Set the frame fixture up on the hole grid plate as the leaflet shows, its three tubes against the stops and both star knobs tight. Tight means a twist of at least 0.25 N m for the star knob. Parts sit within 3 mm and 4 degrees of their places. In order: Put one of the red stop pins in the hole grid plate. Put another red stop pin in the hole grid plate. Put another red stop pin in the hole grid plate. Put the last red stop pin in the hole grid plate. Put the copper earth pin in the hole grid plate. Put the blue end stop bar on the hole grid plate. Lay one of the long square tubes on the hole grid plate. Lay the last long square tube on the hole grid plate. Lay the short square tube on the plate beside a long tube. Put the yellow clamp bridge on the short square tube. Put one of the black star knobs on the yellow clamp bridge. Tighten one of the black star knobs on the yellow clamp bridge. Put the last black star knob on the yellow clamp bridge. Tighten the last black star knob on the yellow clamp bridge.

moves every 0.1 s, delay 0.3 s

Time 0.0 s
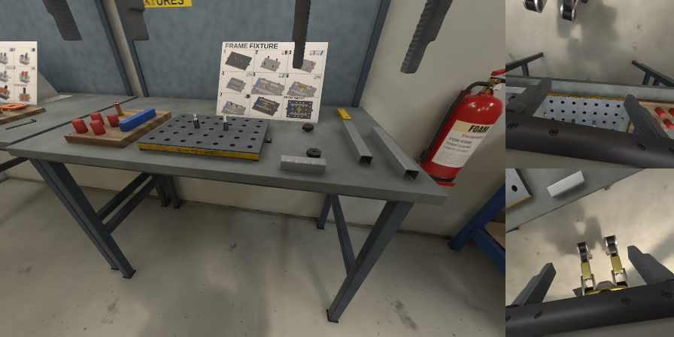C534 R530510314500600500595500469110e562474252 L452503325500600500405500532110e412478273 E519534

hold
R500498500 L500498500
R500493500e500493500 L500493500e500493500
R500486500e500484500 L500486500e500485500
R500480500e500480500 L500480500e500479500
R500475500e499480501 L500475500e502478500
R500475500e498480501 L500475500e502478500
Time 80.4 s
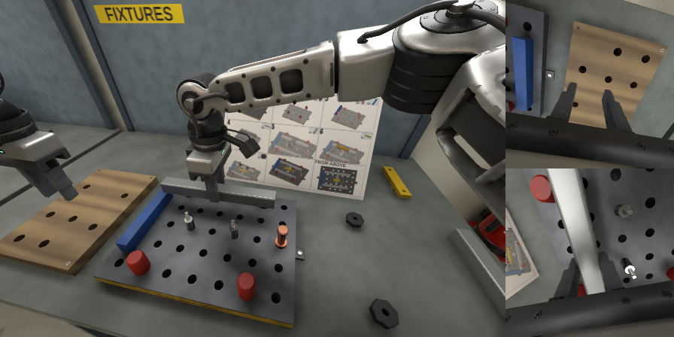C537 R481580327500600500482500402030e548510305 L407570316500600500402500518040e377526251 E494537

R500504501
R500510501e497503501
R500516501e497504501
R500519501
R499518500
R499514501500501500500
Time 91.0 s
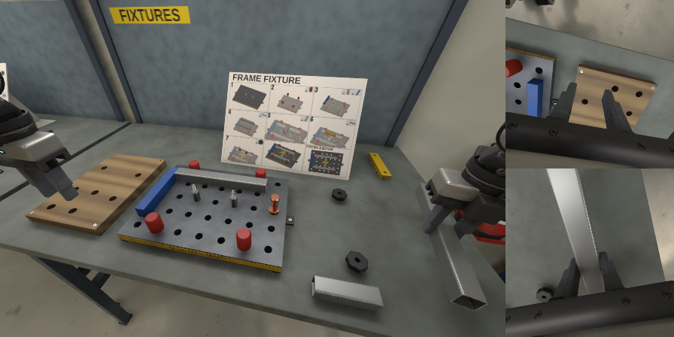C537 R586584306501600500589499454030e630535249 L407570316500600500402500518040e377526251 E494537

R446493507501518500500
R444494506500517501500
R444494506500517501500
R445494507500518501500e461474541
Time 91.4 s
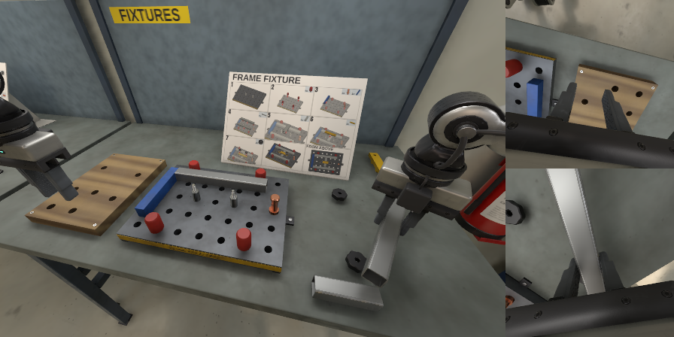C537 R562582308501600500573499431030e622522269 L407570316500600500402500518040e377526251 E494537

R445494507501518501500
R445494507501518500500
R444494507500518500500
R444494507500518501500
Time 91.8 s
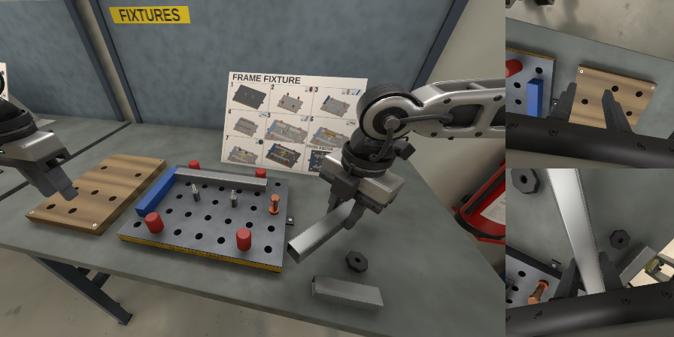C537 R538580311500600500552500415030e605512287 L407570316500600500402500518040e377526251 E494537

R445494507501517501500e449488521
R445494507501517501500e448489516
R444493507501518501500e447492513
R445493507500518501500e447495509
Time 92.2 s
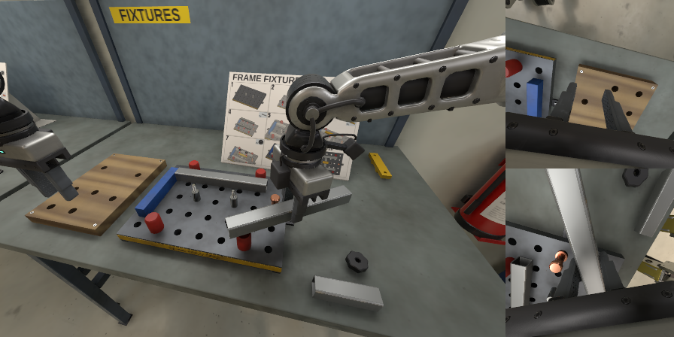C537 R515578313501600499527499404030e583506299 L407570316500600500402500518040e377526251 E494537

R445494507500518501500
R446495507501517501500
R452500507501515501500
R461507506501512501500
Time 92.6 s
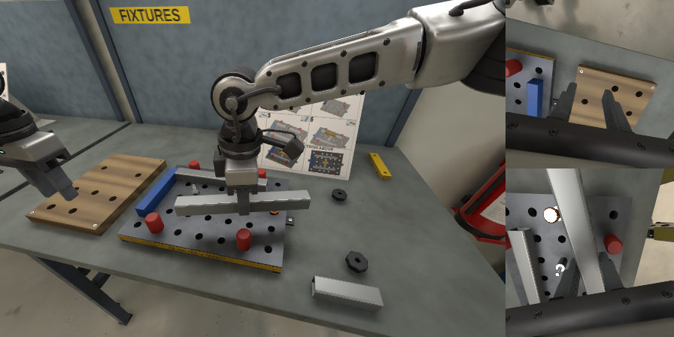C537 R490575316501600499500499400030e559504304 L407570316500600500402500518040e377526251 E494537

R477512504501508500500
R491511503
R498506502500501501500
hold
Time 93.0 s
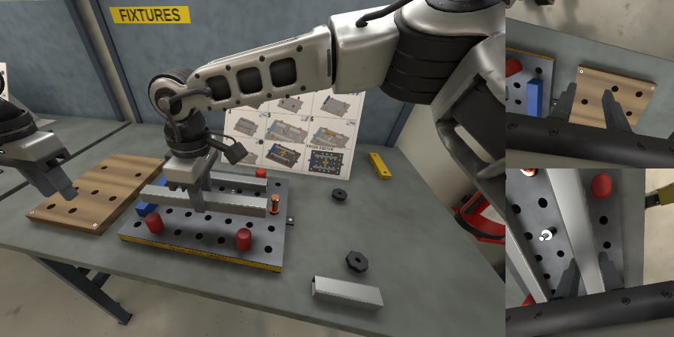C537 R474578317501600500482500402030e543507303 L407570316500600500402500518040e377526251 E494537

hold
hold
R500504500
R500510500
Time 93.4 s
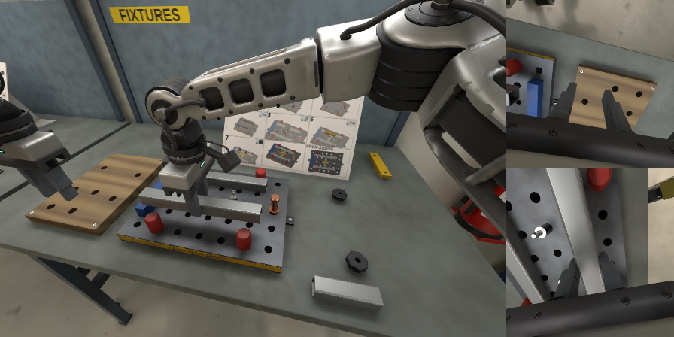C537 R473580318500600500481500402030e542508304 L407570316500600500402500518040e377526251 E494537

R500516500
R500519500
R499518499
R498514499
R497508498
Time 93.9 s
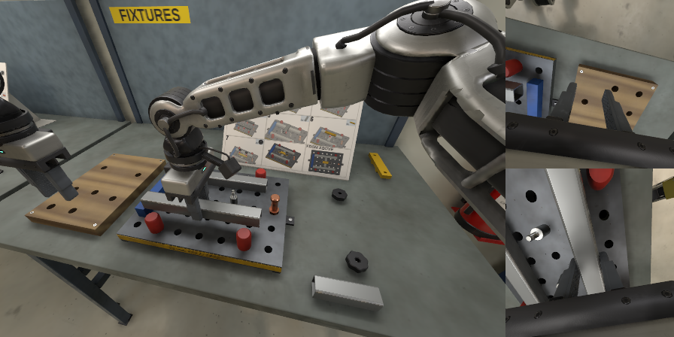C537 R473586318500600500481500402030e541512305 L407570316500600500402500518040e377526251 E494537

R496502497
R497500497
R498499498
hold
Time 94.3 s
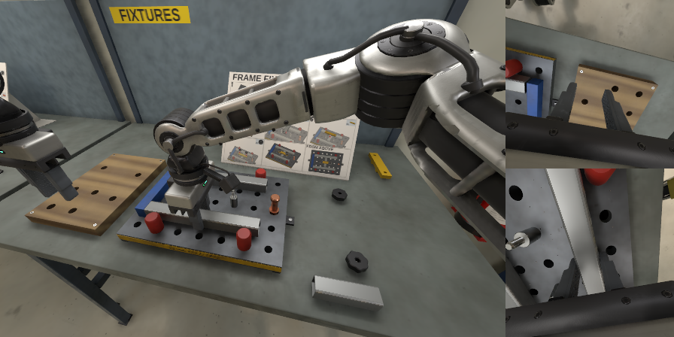C537 R472592317500600500481500402030e540514305 L407570316500600500402500518040e377526251 E494537

hold
R499500499500500500516
hold
R500500500
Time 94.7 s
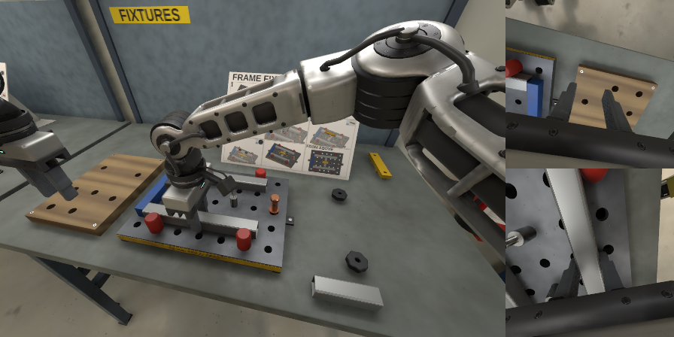C537 R472592316500600500481500402030e539514305 L407570316500600500402500518040e377526251 E494537

hold
R500496500 L504500499500502500500
R500489500 L512501497500504499500
R505478501 L525502494500508499500
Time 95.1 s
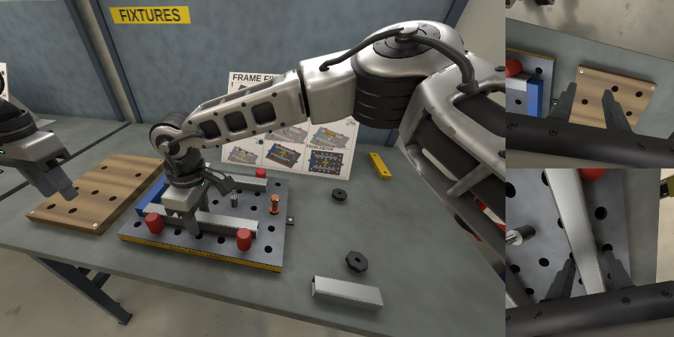C537 R471592316500600500481500402046e539514305 L407570316500600500402500518040e377526251 E494537

R514468502 L539504490500513498500
R528470503e528477496 L549504488500517498503
R542482504e539483498 L552504487500518498500
R550492505e547491499 L553505487500519497500
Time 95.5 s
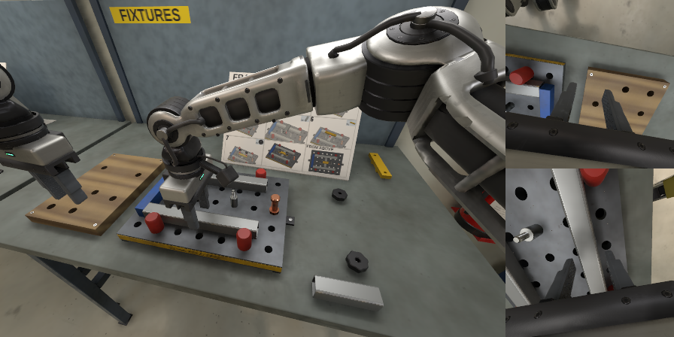C537 R474583317500600500481500402046e543509304 L417571313502600500405502530040e378526253 E494537

R552496506e548495497 L553505487500519497500
R552496506e547496493 L553505487500518497500
R552496506 L552504487500518497500
R552497506 L552504487500518497503e522495528
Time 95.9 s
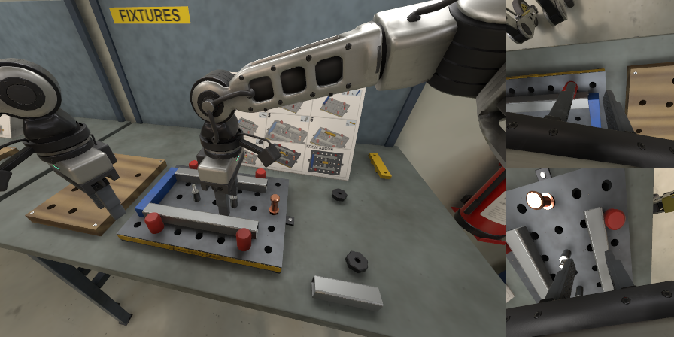C537 R494577319499600500481500402046e562504303 L440574308505600500417504556043e383525261 E494537

R552496506 L553505487501518497500e525496529
R552496505 L553505487501518497500e530497530
R552496505 L552505487501518497500e533497529
R553497506 L552504487502518497500
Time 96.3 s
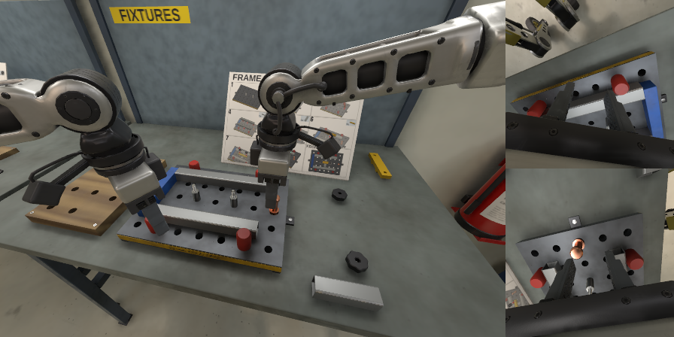C537 R517576322499600500481500402046e583504298 L463575302508600498436506576046e393523274 E494537

R552496506 L552504487502518497500
R552496505 L552505488502518497503
R552496506e531509474 L553505488502518496500
R552496506 L553504487502518496500
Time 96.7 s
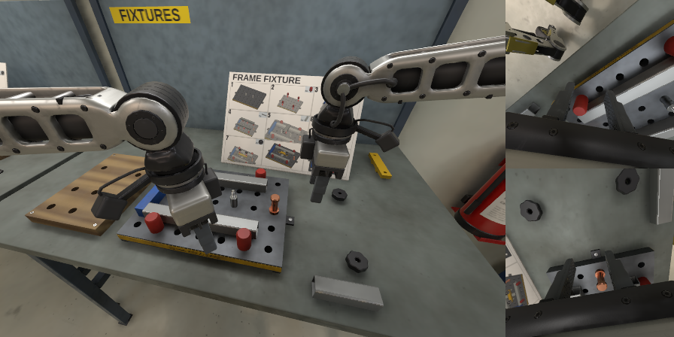C537 R540574325499600500481500402046e602508288 L486577296511599498460506591046e409522287 E494537

R552496506 L552504486502518497500
R552497506 L552505487502518497500
R552497506 L552505487502518497500e548501507
R548496505 L549505488503517497503
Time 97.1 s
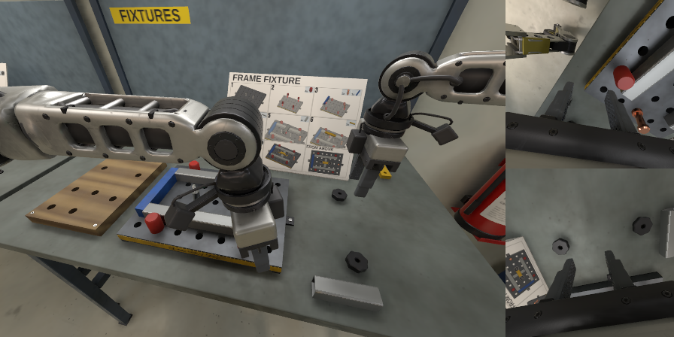C537 R566572328499600500481500402046e615513277 L513580290515599497490505599049e429524296 E494537

R543496505 L544506489503515497500
R533497504 L533508492502511497500
R521499502e504501492 L518510496501506498500
R510499501 L506508499
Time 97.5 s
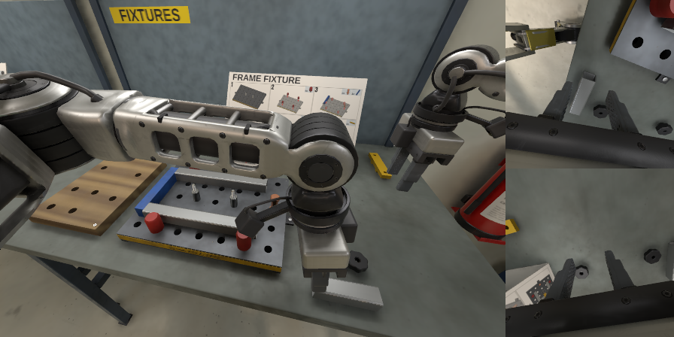C537 R584571330499600500481500402046e622519268 L531582286518598496512501599052e450525298 E494537

R504499501 L501504500
hold
hold
hold
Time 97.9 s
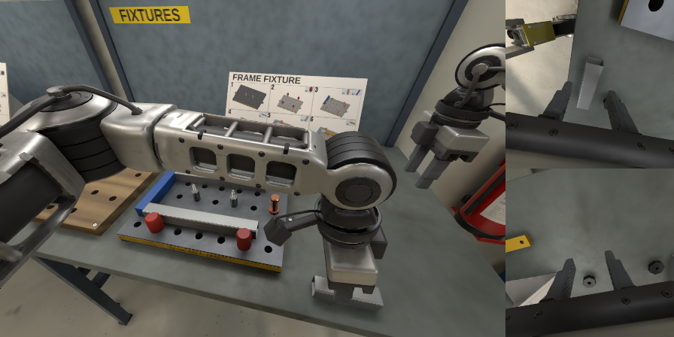C537 R590570330500600500481500402046e623520266 L536585285519598496518500598052e454528298 E494537

L500500500500501500500
L500501500
L500507500
L500515500
L500523500
L500528500
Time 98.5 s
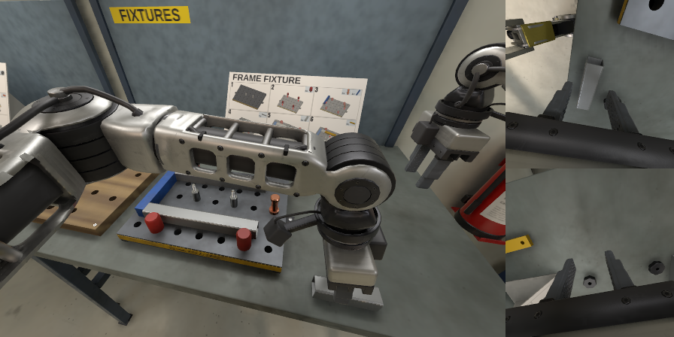C537 R590570330500600500481500402046e623520266 L536586285519598496519500598052e454528298 E494537

L500523500
L500515500
L500507500
L500502500
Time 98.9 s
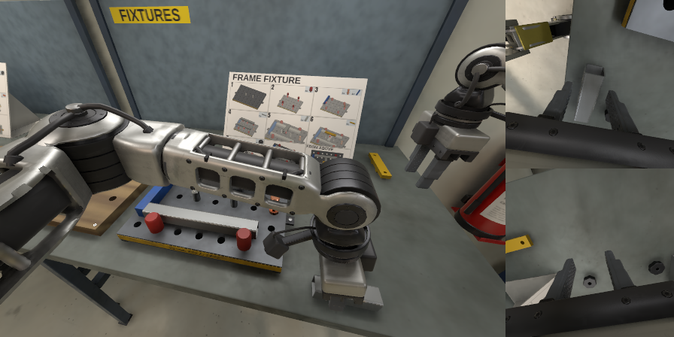C537 R590570330500600500481500402046e623520266 L536596285519598496519500598052e455534298 E494537

hold
L500500500500500500465
hold
hold
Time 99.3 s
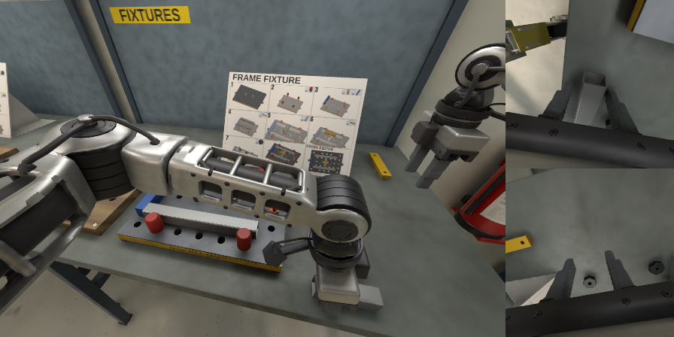C537 R590570330500600500481500402046e623520266 L536599285519598496519500598052e455535298 E494537

hold
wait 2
L499492500
L498483502500502500500
L491479509501508501500
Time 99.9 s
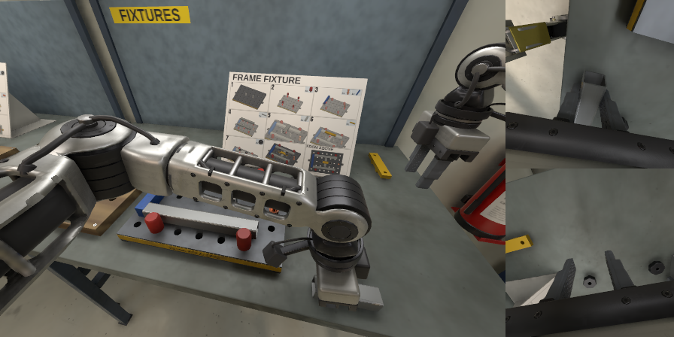C537 R590570330500600500481500402046e623520266 L536599285520598496519500598030e455535298 E494537

L483480516501513501500
L478484521501516501500e478492501
L477487523501518501500e481491500
L477488523501519502500e482496500
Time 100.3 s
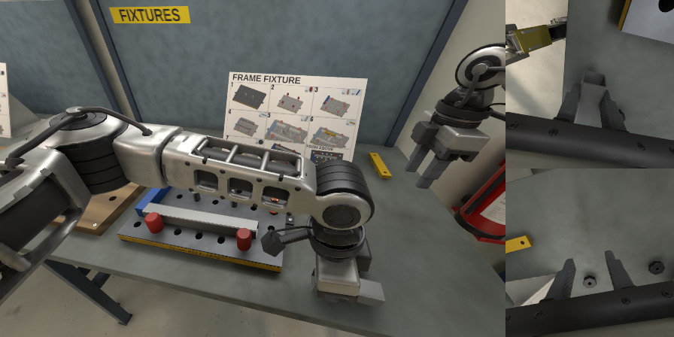C537 R590570330500600500481500402046e623520266 L533592287518598495527500596030e451532298 E494537

L477489522501518502500e482497499
L477490522501518501500
L477489522501519501500
L477488522500519501500
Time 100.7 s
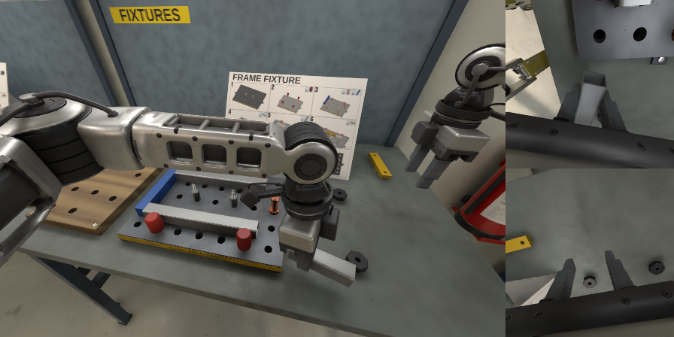C537 R590570330500600500481500402046e623520266 L523586297514599492552499586030e442529298 E494537

L477489522500518501500
L477489522500518501500
L477488522500518500500
L477489523500519500500
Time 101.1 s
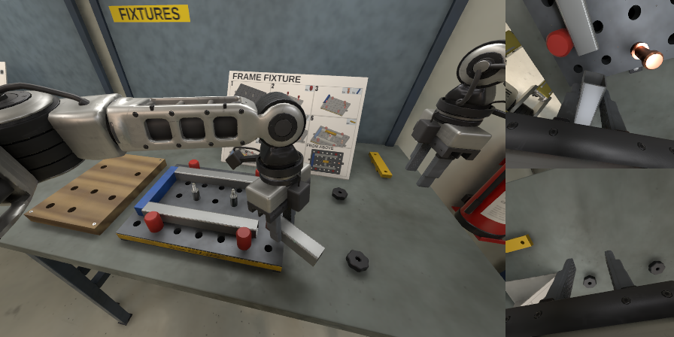C537 R590569330500600500481500402046e623519266 L512580308510599489576500565030e436528297 E494537

L477489523500519501500e492495498
L477489522499518501500e494492498
L477489522499518500500
L477489522499519500500
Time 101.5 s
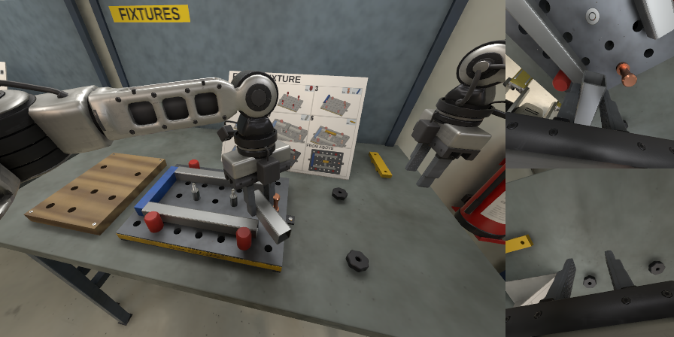C537 R590569330500600500481500402046e623519266 L503576316506599487589500545030e432527297 E494537

L476488522499519500500
L476488522498518500500
L477490522498518500500
L478497522498518499500
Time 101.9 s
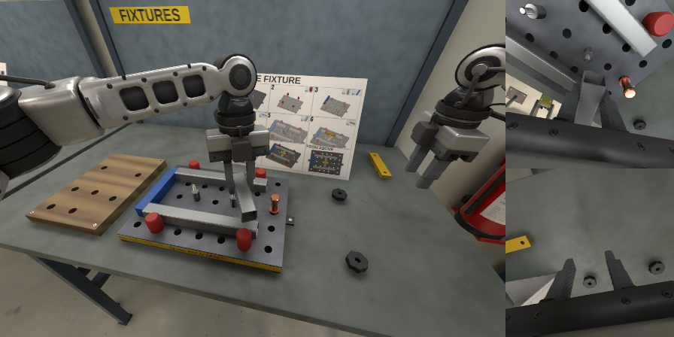C537 R590570330500600500481500402046e623520266 L492572326502599484598501518030e431525296 E494537

L479506521498517499500
L484520515499513500500
L491531509500508500500
L496528504e498512501
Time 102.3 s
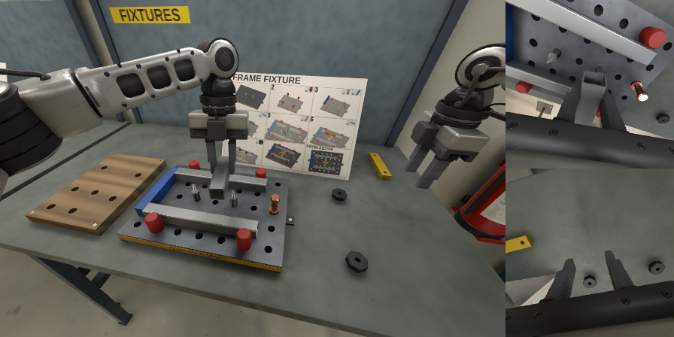C537 R590570330500600500481500402046e623520266 L482569336498598481600500491030e432526297 E494537

L499517501500501500500e499504500
L500507499e499503500
Le501502501
hold
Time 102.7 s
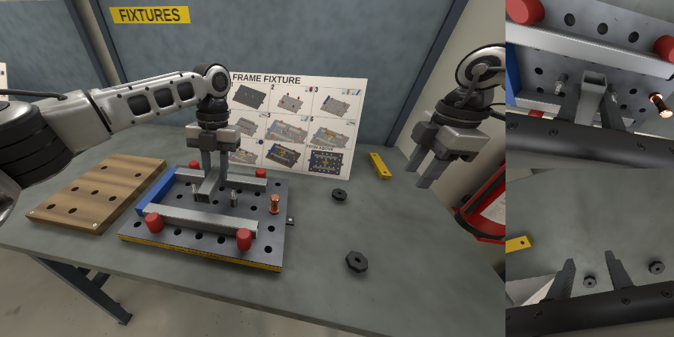C537 R590570330500600500481500402046e623520266 L478581339496598481598500481030e431531297 E494537

hold
hold
hold
L500504500
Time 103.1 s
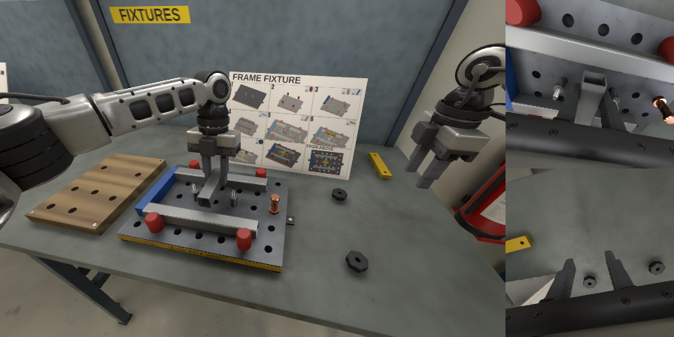C537 R590570330500600500480500402046e623520266 L478581339496598481598500481030e431531297 E494537

L500508499
L500510499499500500500
L500510500
L500512500
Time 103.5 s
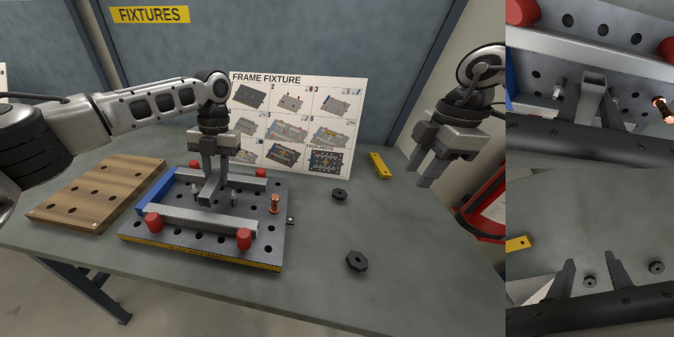C537 R590570330500600500481500402046e623520266 L478583339496598481598500481030e431532297 E494537

L500514500
L500513500
L500510500
L500505500
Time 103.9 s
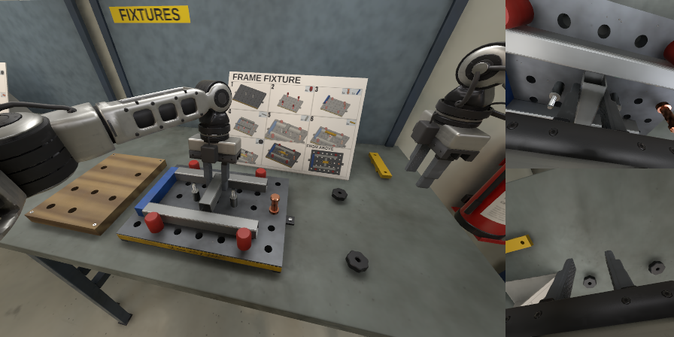C537 R590570330500600500481500402046e623520266 L478588339496598480598500481030e431535297 E494537

L500501500
hold
hold
R502502505500505500500 L500501500500500500516
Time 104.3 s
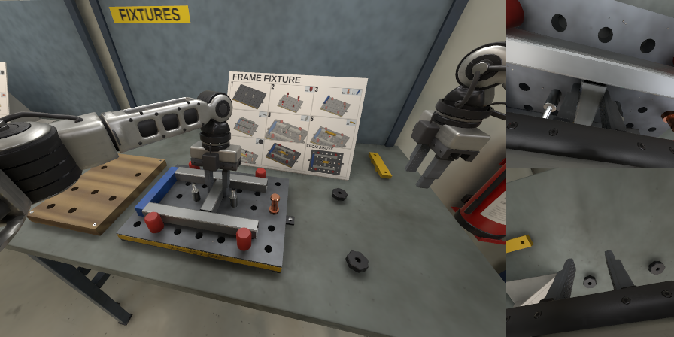C537 R590570330500600500481500402046e623520266 L478591339496598480598500481030e431536297 E494537

R504505510500511500500 L500499500
R505507514500515500500 L500492500
R506507515500517500500 L499482500
R506507515500518500500 L493469496501499500500e492481499
R506507516500518500500e495502511 L485461491501498500500e480477494
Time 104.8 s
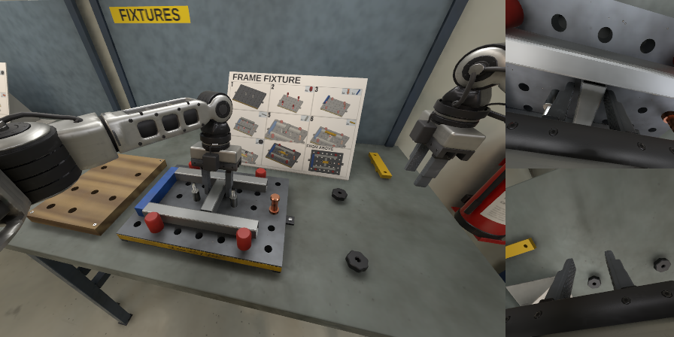C537 R591571333500600500470500405046e622519269 L478591339496598480598500481046e431536297 E494537

R506507515500517499500 L471468484502496500500e465483489
R506507515500517499500 L459483478503494500500e450492481
R505506516501518500500 L453491475504493500500
R506506516501518500503 L452495474504493500500
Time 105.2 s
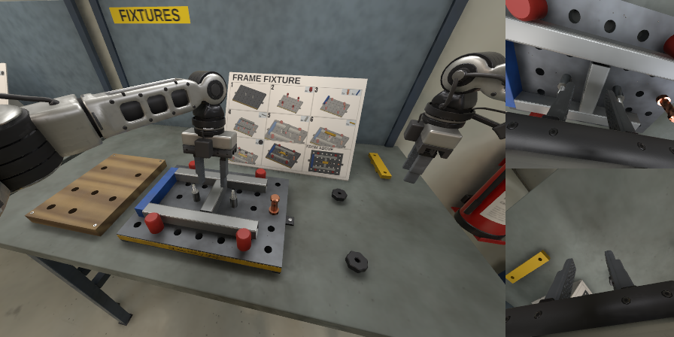C537 R594575340500600499445499416046e619520274 L474578336497598482598500483046e422529294 E494537

R507508516500518500500 L453496473504493500500
R506507516500517500500 L452497473503493500500
R506507515501517500500 L452497474503493500500e460501461
R506507515501518500500 L452497474503493500500e463501457
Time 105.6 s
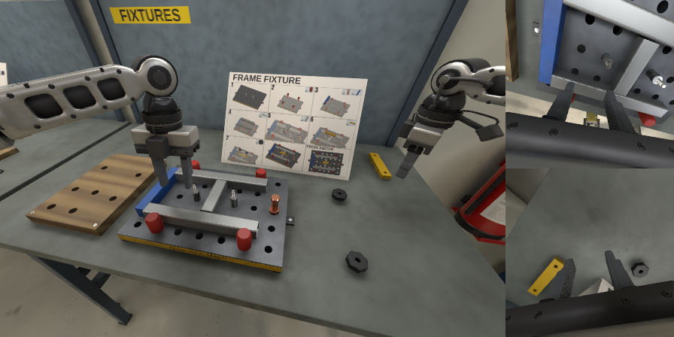C537 R597578347500600500425500434046e616519279 L454574325498599488600501493046e399528281 E494537

R506507516500518499500 L452496474504493500500e467502454
R506507516500517499500 L453496474504494500500e472503453
R506507515501517500500 L457496476503494500500e477502454
R507507515501517500500 L464497480502495500500
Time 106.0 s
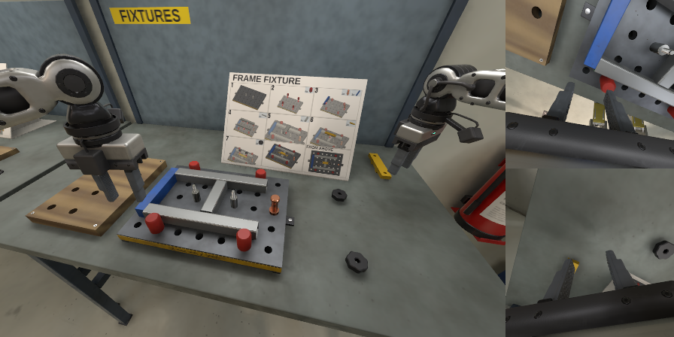C537 R599581354500600500410500457049e611520284 L433572313499600494600501504046e382529262 E494537

R506507516500517500500 L474498486501496500500
R506507516500518500500 L484499492501498500500
R506508516500518500500 L493500496
R506507515500517500500
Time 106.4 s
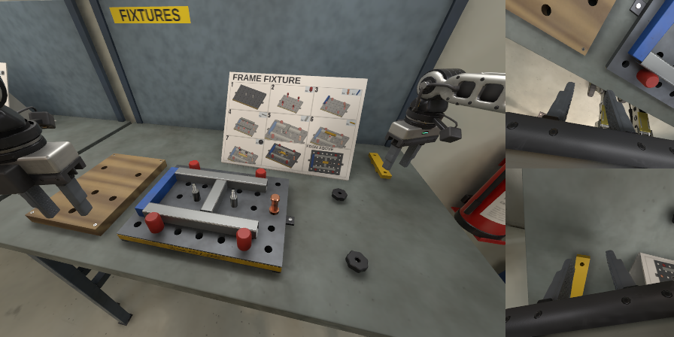C537 R602584361500600500402500482049e606522290 L415570304500600499599500512046e375530245 E494537

R505506513500515500500
R504505510501511499500
R502503506501506499500
hold
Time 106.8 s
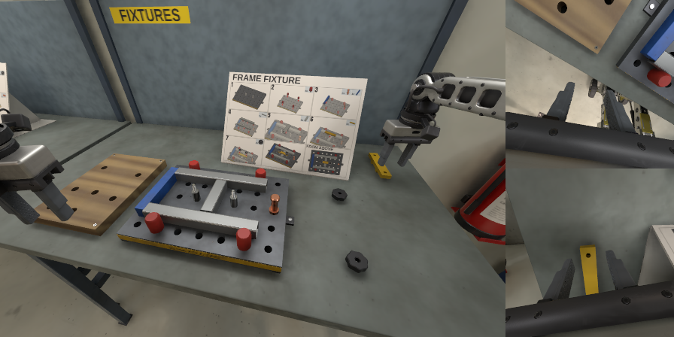C537 R604587367499600499400499508049e599526297 L413570302500600500599500513046e374531243 E494537

hold
R501500500500500500500
hold
R500500500
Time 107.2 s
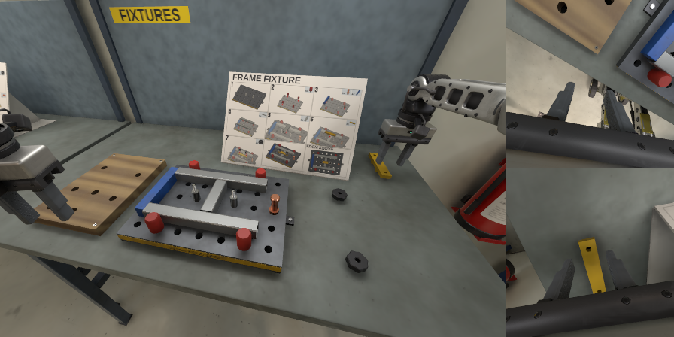C537 R605588370500600500401500516049e597527298 L413570302500600500599500513046e374531243 E494537

hold
R500505500
R500511500
R500518500
R500521500
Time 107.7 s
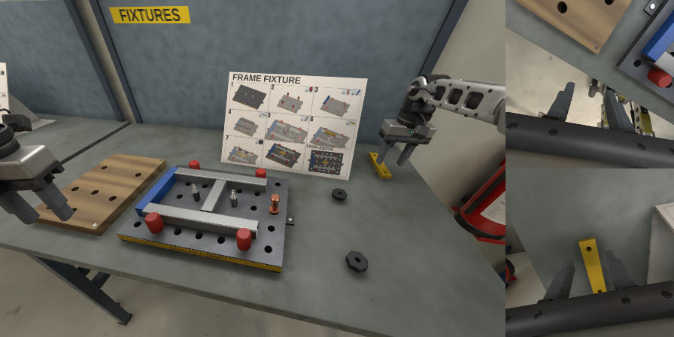C537 R605589370500600500401500516049e597527298 L413570302500600500599500513046e374531243 E494537

R500517500
R500511500
R500505500
hold
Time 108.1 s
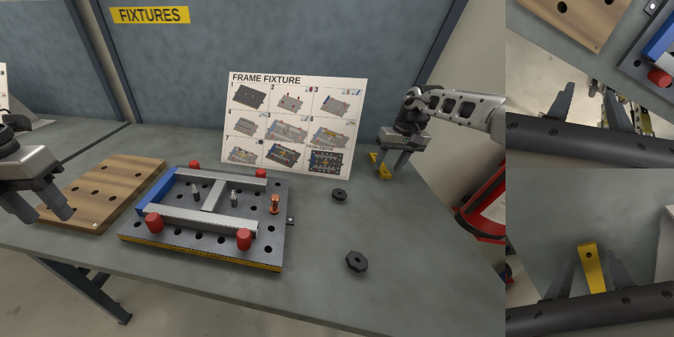C537 R605596369500600500401500516049e597531299 L413570302500600500599500513046e374531243 E494537

hold
R500500500500500500466
hold
hold
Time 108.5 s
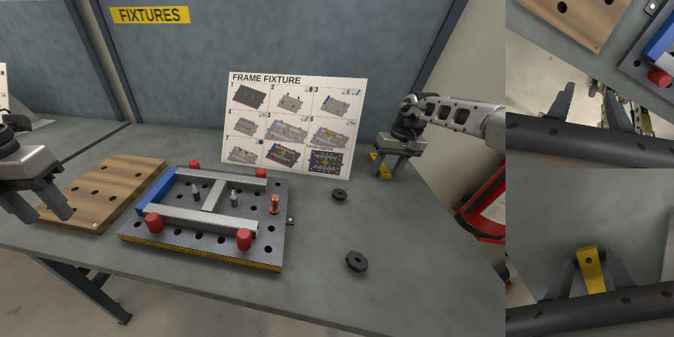C537 R605598370500600500401500516049e597531299 L413570302500600500599500513046e374531243 E494537

hold
hold
hold
R500491500
R499480499
